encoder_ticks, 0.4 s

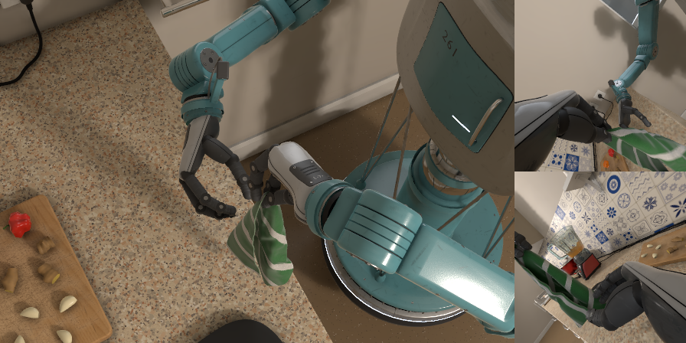R joints 46 12 -27 82 84 -55 36, 558 32 1052, -30 94 -18, 95 29 -10, 21, tips 15 29 124, 21 64 125, 4 64 125. L joints 97 36 -60 82 110 -72 -49, 554 101 1209, 30 -24 -92, 3 97 -24, 0, tips 14 -39 126, 23 -49 125, 5 -50 127. Torso joints 317. Camera 788 434 2094, -24 -37 -90, -88 47 4
2572,2184,1741,2976,3005,1424,2463,21,15,29,124,21,64,125,4,64,125,3150,2460,1367,2979,3302,1231,1495,0,14,-39,126,23,-49,125,5,-50,127,317

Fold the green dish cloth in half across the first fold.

2572,2184,1741,2976,3006,1424,2462,21,15,28,124,21,64,125,4,64,125,3151,2460,1367,2979,3302,1231,1495,0,17,-62,118,20,-36,120,5,-41,123,317
